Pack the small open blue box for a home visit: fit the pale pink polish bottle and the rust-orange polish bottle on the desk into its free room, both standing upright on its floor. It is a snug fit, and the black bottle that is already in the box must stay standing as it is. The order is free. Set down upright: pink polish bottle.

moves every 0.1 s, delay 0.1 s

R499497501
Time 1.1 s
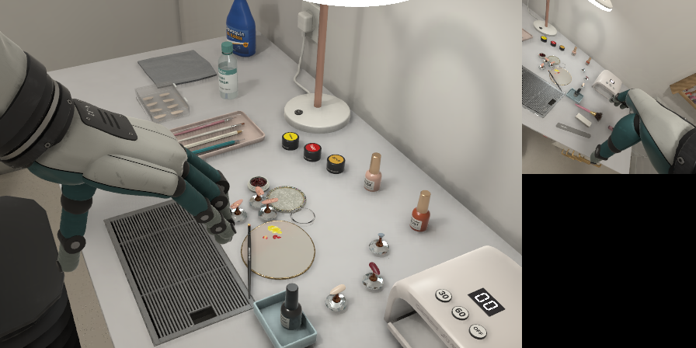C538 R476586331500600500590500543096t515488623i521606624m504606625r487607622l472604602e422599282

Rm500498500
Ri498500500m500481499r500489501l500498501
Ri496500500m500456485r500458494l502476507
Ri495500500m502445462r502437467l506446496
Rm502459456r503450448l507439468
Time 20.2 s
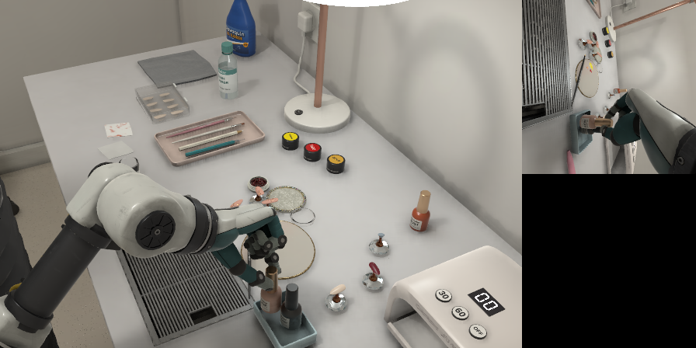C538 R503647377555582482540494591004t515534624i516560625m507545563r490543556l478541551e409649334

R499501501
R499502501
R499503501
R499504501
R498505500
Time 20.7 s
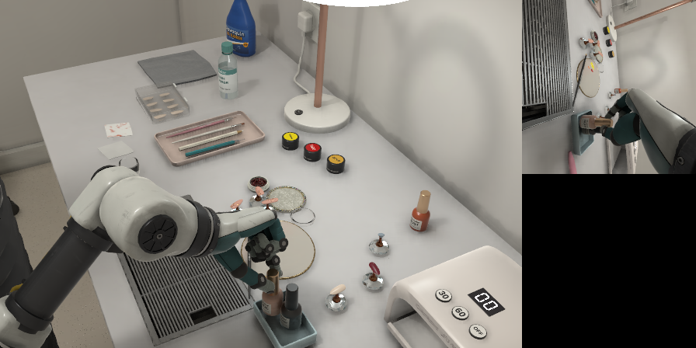C538 R504649377555582482540494591004t515534624i516560625m507545563r490543556l478541551e408649334

R498506500
R498506501
R499504501
hold
hold
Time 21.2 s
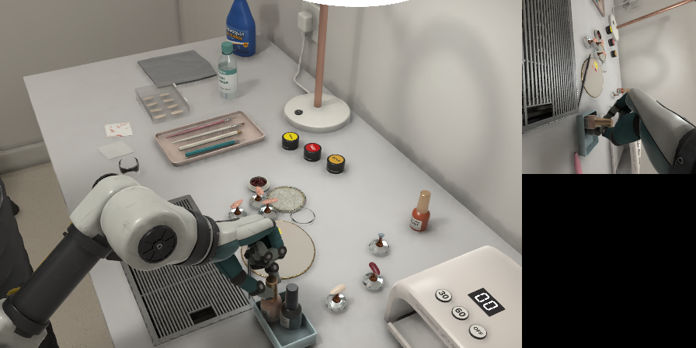C538 R503652377555582482540493591003t515534624i516560625m507545563r490543556l478541551e406650334

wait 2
Rt501510497i501491497
Rt500503499i500497499
Rt500499500i500501500
Rt500497500i500503500
Rt500495500i500505500
hold
Rm500500502r500499502l500499502
Rm500501504r500497503l501497503
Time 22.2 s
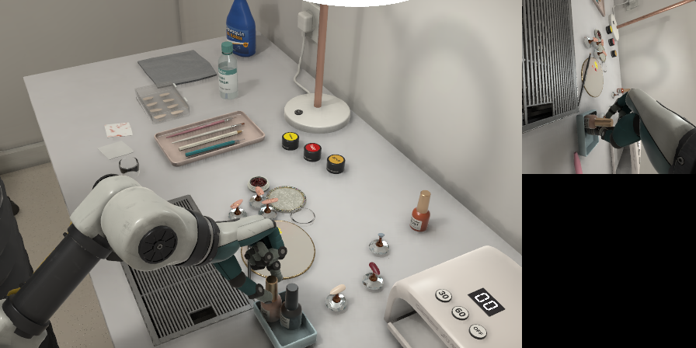C538 R503652377555582482540494591012t515529624i516565625m507545563r490543556l478541551e406650334

R499497501t500499500m500499504r500498506l500498505
R499493501m500499507r500499504
R499488501t500494500i499506500l500500502
R499482501t500491500i499508500m500501504r500500502l501500502
R499479501m500500502r500500502
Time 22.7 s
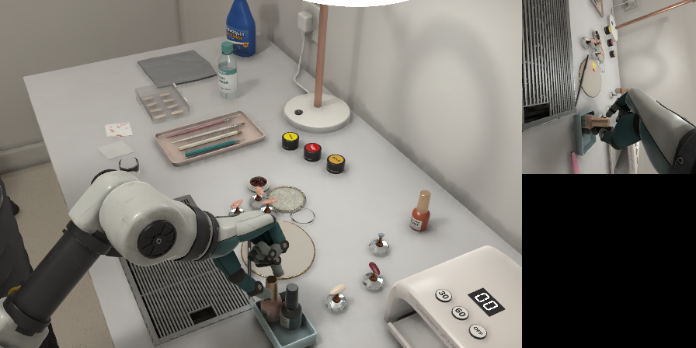C538 R503649377555582481540494591017t515525624i515569625m507544571r490541562l478539556e407649334

R499481501m500500502r500500502
R499487501i500501500r500500502l500500502
R499492501r500500502
Rm500499501r500500502
R499498500
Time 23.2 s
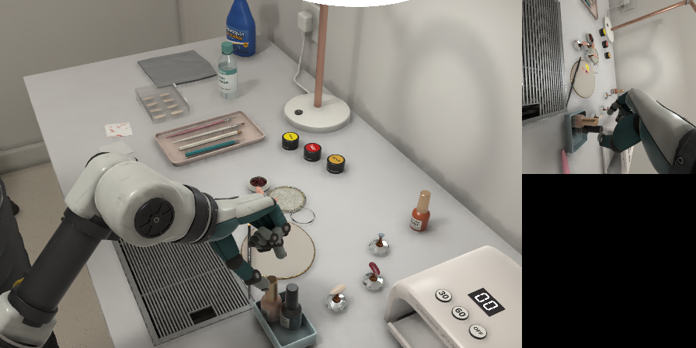C538 R503643377555582482540493591025t515519624i515574625m507544574r490540565l479539559e412648334

hold
hold
R504496506
R511493511
R521490519500501500500
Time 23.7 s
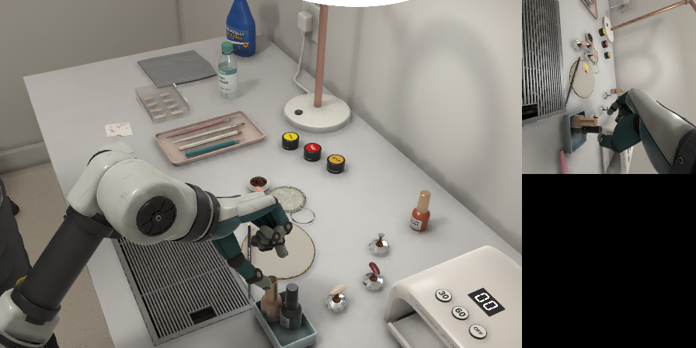C538 R505643378555582482541493591025t515519624i515574625m507543574r490540566l479539559e412649335

R530488526500502500500
R537488533500503500500
R540489536499504500500
R541491537499504500500
R541493537499504500500
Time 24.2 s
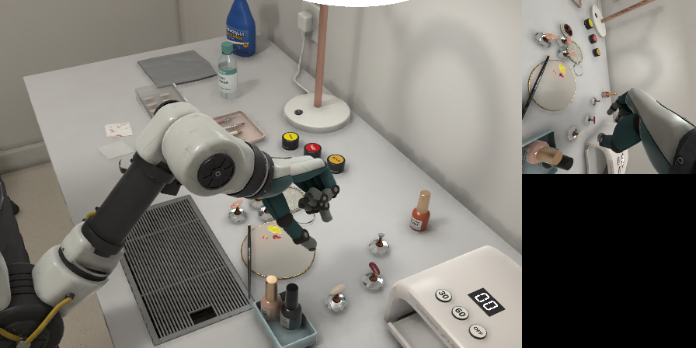C538 R522638392553582479545494589025t515519624i515574625m507543574r490540566l479539559e426647362

R541496536499505500500
R541498536499505500500
R542499537499505499500
R541500536500504499500
R540502535500504499500
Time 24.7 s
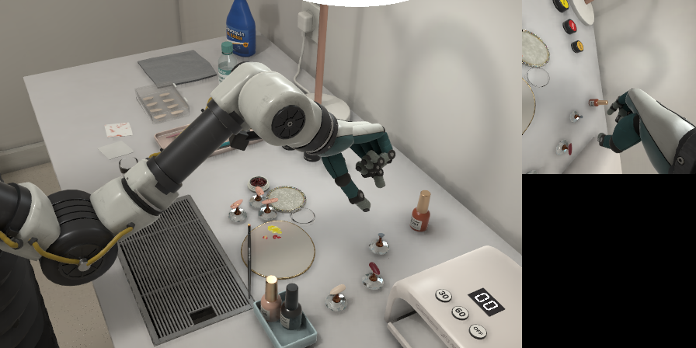C538 R543638410550582473552496586025t515519624i515574625m507543574r490540566l479539559e439635382

R538504533500503499500
R532505528500503499500
R526504523
R518503516500501499500
R512502510
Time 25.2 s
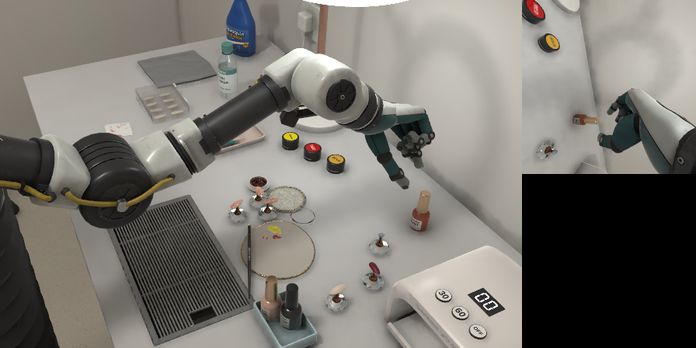C538 R559640424549582471556497583025t515519624i515574625m507543574r490540566l479539559e451619392

R505501504
R501500501
hold
hold
R499498500
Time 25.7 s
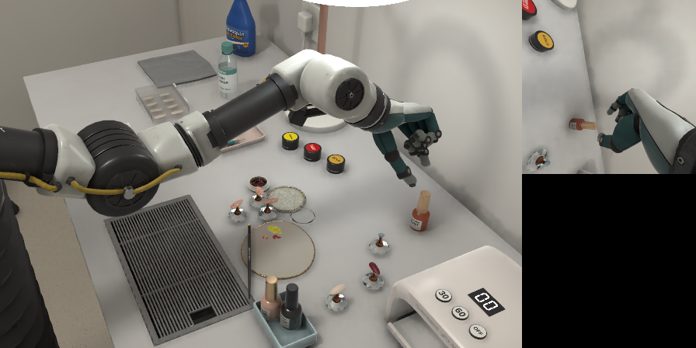C538 R562641426549582471556496583025t515519624i515574625m507543574r490540566l479539559e453615393

R500501500t500505500i500495500
R501505499
R503512497500501500500t500505500
R505517496i501496500
R505518496t501507499i501492499m500500498r500500498l500501499
R504515497t500501500i500497500m499500500r499500500l500501500
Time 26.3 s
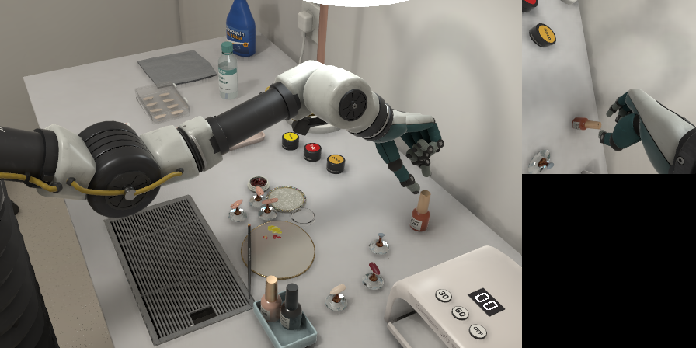C538 R564647425549582470556497582016t515524624i515568625m507543574r490540566l479539559e454615392

R502511497i499502500r500500501l500500501
R502508498
R501505499
Rt500499500
Ri500501500
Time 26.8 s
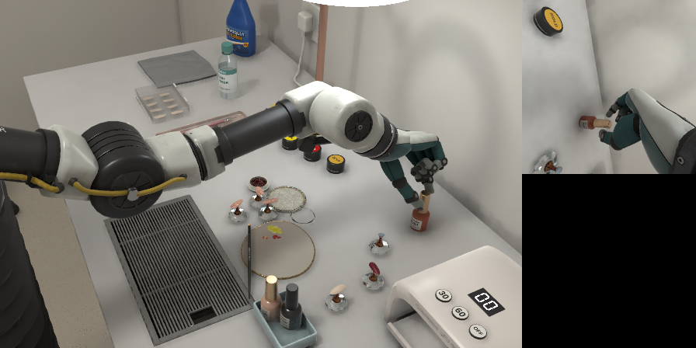C538 R565652424549582470556496583015t515525624i515568625m506543574r490540566l478539560e455614392

R498498500
Rt500505500i500495500
Ri500495500
Ri500495500
R499498500t500504500i500495500
Ri500495500
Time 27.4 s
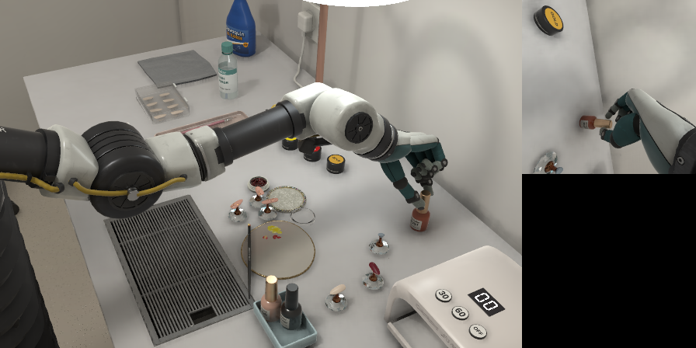C538 R565653424549582470556496583008t515530624i515563626m506543574r490540566l478539560e455614391

Rt500504500i500495500
Rt500499500i501494500
Rt501504499i501495499r500500499l501500499
Rt501509497i502492497m500500498r500500497l501500498
Rt501515495i502489495m501500497l501500497
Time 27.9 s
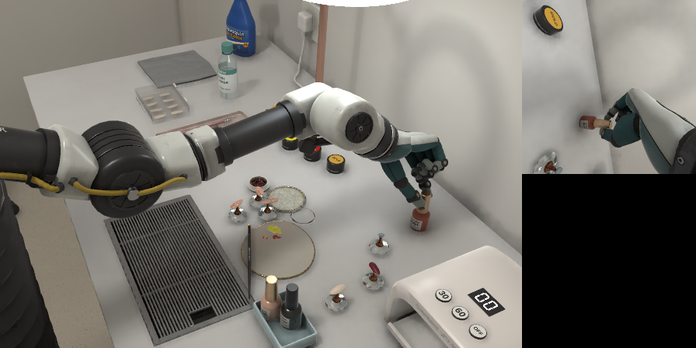C538 R566653424549582470556496583005t515531624i516558626m506543574r490540565l479539559e455614391

Rt501514496r500500497
Ri501488496m500500497r500500497l501500497
Rm500500497r500500497
Rm500500497r500500497l500500498
Rm500500497r500500497l500500498
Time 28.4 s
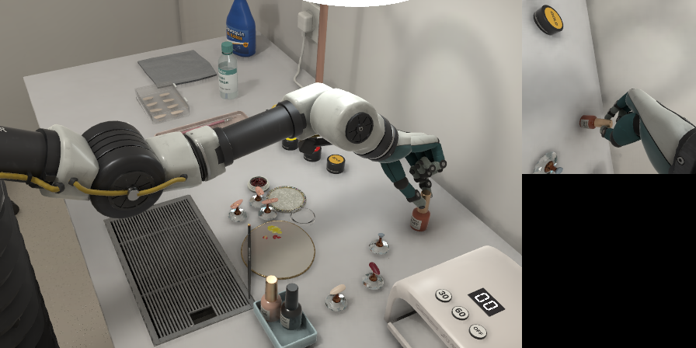C538 R566653424549582470556496583004t515533624i516559626m507543569r490540561l479539555e455614391

hold
Rm500500497r500501497l500501498
hold
Rm500500497
R498498500m500501498r499501499l500501499
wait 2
R498497500m500501499r500501499l500501499
hold
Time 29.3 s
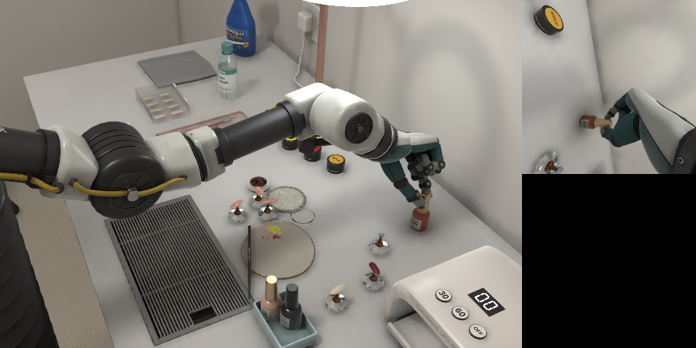C538 R565653424549582470556496583004t515533624i516559626m507545564r490542557l478541552e455614391

hold
R498490500
R497481499500501500500
R494470496500504500500
R490465492500508500500
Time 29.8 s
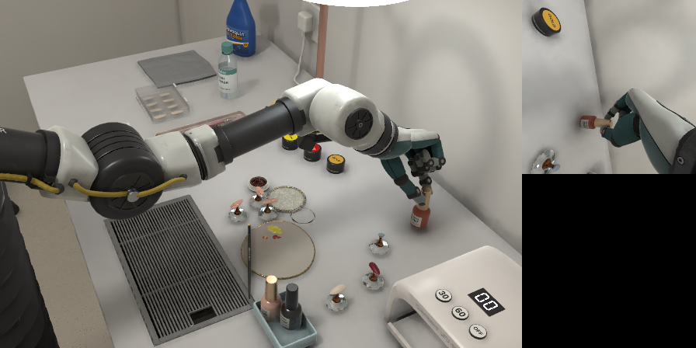C538 R565648423549582470557496582004t515533624i516559626m507545563r490542556l478542551e454615392

R484467486500512500500
R478474480500514500500
R472482474500517500500
R469488471499519500500
R469492471499520501500
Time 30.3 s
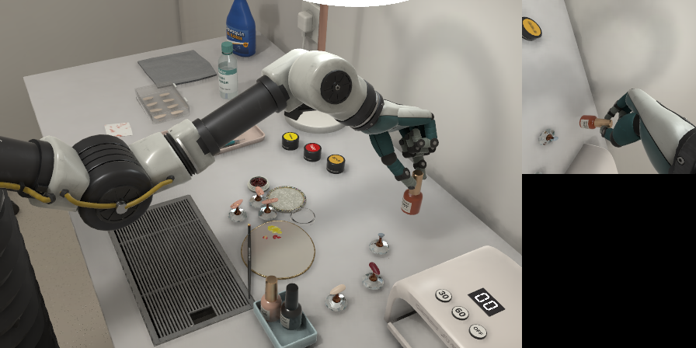C538 R557636415542582462572495569004t515533624i516559626m507545563r490542556l478542551e449621392

R470493471499520501500
R471494472499520500500
R471495473499520500500
R472494474499520500500
R472493473499521501500
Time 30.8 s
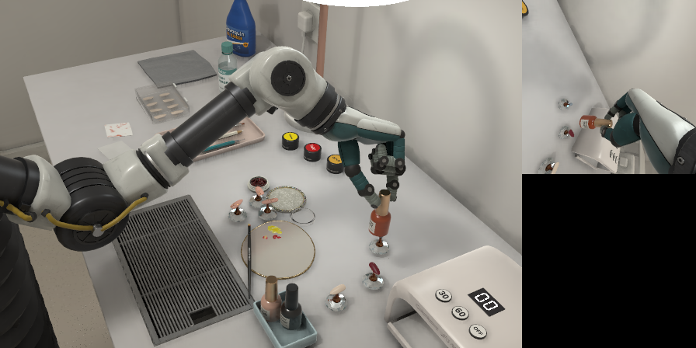C538 R542634400527582450591496542004t515533624i516559626m507545563r490542556l478542551e441629391

R472494473500521501500
R472494472499520501500
R471495471499520500500
R469495470499520500500
R467496468499520501500
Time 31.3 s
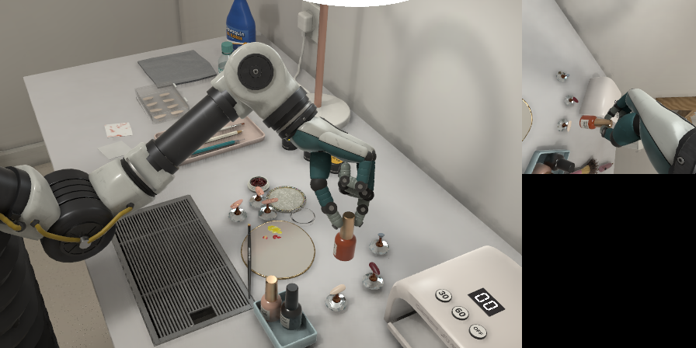C538 R528631386508582444600496509004t515533624i516559626m507545563r490542556l478542551e436633390

R466496466499519501500
R469497469499516501500
R474498474499512500500
R481498481500508500500
R486499487500505501500
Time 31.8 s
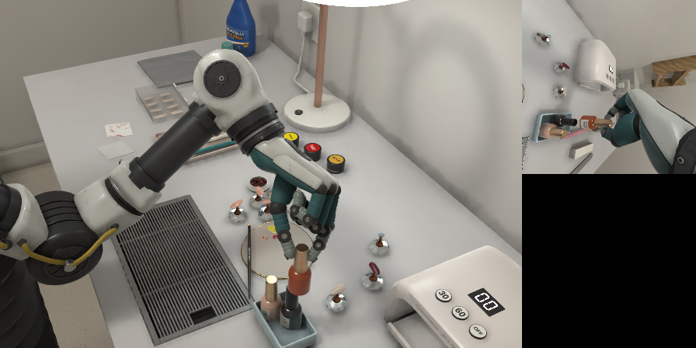C538 R511631369491582444598496479004t515533624i516559626m507545563r490542556l478542551e432639384

R492498494
R497498498499501500500
hold
hold
hold
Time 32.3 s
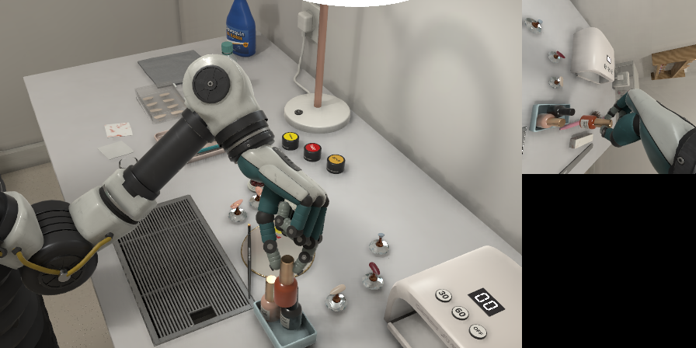C538 R509631367489582444597496475004t515533624i516559626m507545563r490542556l478542551e432639382

R499506500t500512497i502487495r500501500
R500514500
R501522500499500499500
R501524500
R499524500
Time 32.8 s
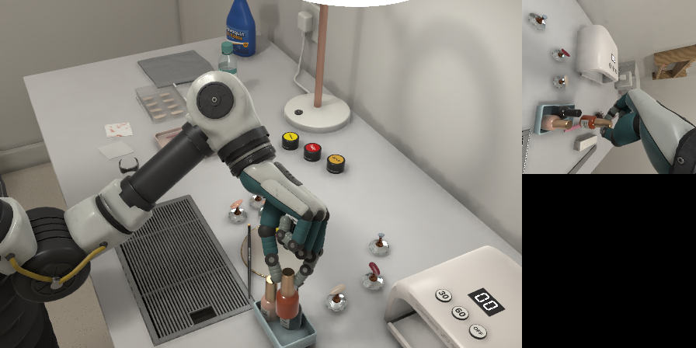C538 R509637367489582443597496475005t515532624i516558625m507545563r490543556l478542551e429641381

R499519500500500499500
R499514500
R499511501
hold
hold
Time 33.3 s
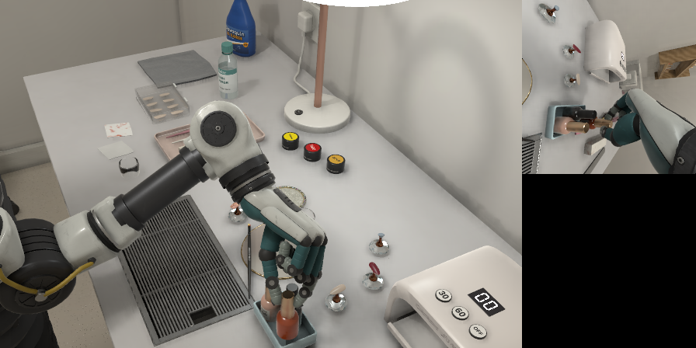C538 R509646366490582443597495475005t515532624i516558625m507545563r490543556l478542551e425644379

hold
R499498502
R499498504
hold
R499499502
hold
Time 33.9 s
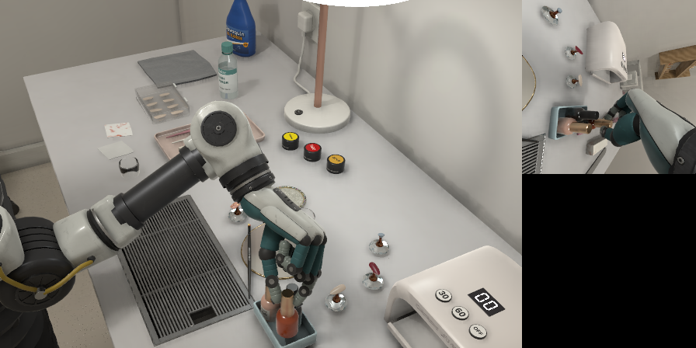C538 R509646368490582443597495475005t515532624i516558625m507545563r490543556l478542551e424644379

R499501500
R499502500t501513496i502488496
R499503500
R499504500
R499505500
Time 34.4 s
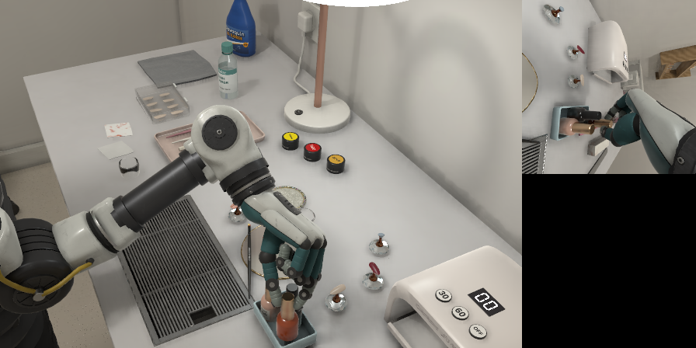C538 R510648367490582443597495475005t515532624i516559625m507545563r490543556l478542551e424644379

R498507500
R498507500
hold
hold
R499498501
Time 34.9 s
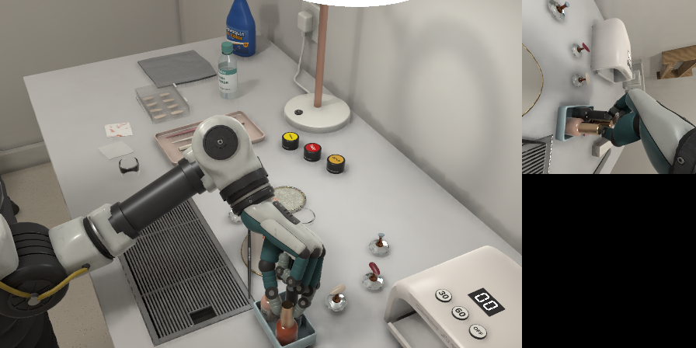C538 R509652367490582443597495475005t515533624i516559625m507545563r490543556l478542551e422645378

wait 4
R499499501
hold
hold
Rt502510497i502491497
Rt501503499i501497499
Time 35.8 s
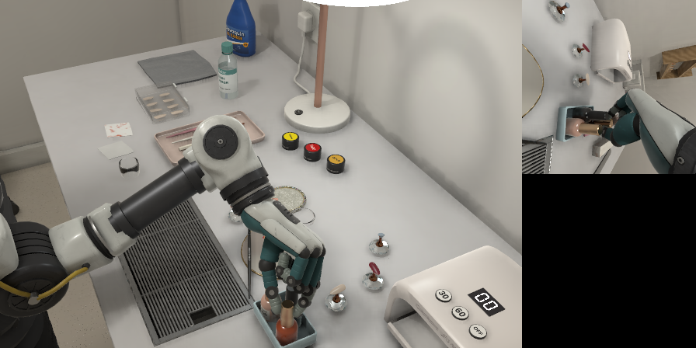C538 R509652367490582443597495475005t515533624i516559625m507545563r490543556l478542551e422645378

Rt500499500i500501500
Rt500497500i499503500
Rt500495500i499505500
Rt500494500i499506500m500498503r500498504l500498504
R499498500t500497500m500499504r500499503l500499503
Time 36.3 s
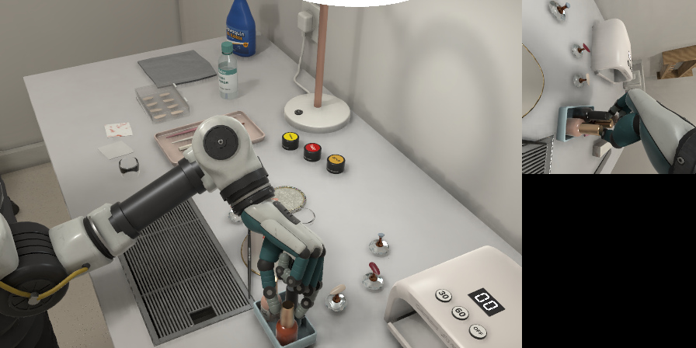C538 R509652368490582443597495475011t515529624i515563626m507545563r490543556l478542551e422645378

Ri500502500m500499507r500498507l501498506
R499497500t500501500m500500504r500499504
R499490500m500498504r500500504l500500503
R499481501t500495500i500506500m500499504r500500502l500500502
R500470503t500492500i500508500r500500502
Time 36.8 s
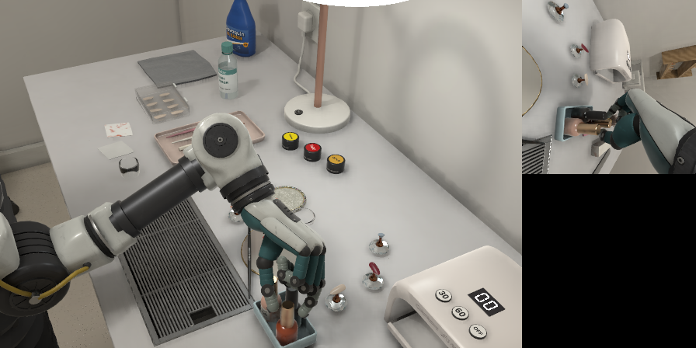C538 R509650367490582443597495475013t515527624i515567626m507543570r490541563l478539557e423645378

R500463507
R501459514m499501501r500500502l501500501
R502458520m499501501r500499501
R502461522l500500501
R502466519
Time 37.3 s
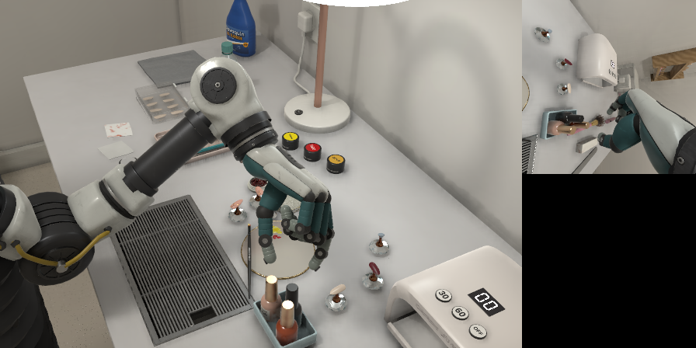C538 R511632373490582443597495475025t515519624i515575626m506543574r490540566l479539559e430639386

R501474514
R501481510
R500490505
hold
hold
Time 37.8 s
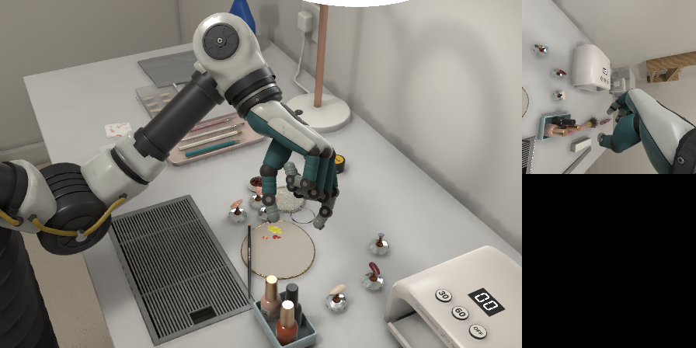C538 R511623379490582443597495475025t515519624i515575626m506543574r490540566l478539560e435632393

hold
hold
hold
hold
hold
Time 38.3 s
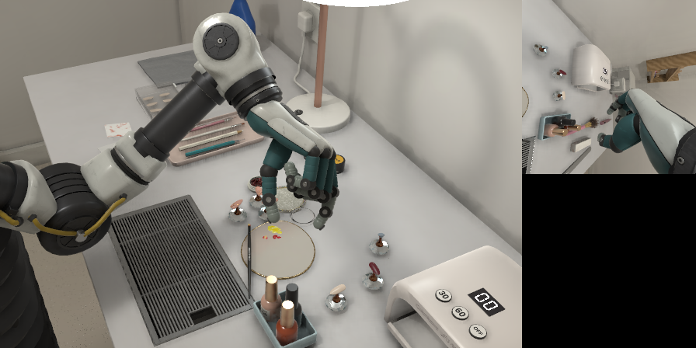C538 R511623379490582443597495475025t515519624i515575626m506543574r490540566l478539560e435632393

hold
hold
hold
hold
hold
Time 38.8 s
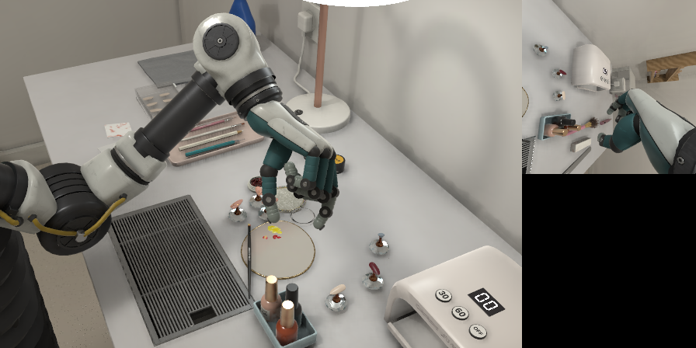C538 R511623379490582443597495475025t515519624i515575626m506543574r490540566l478539560e435632393

done
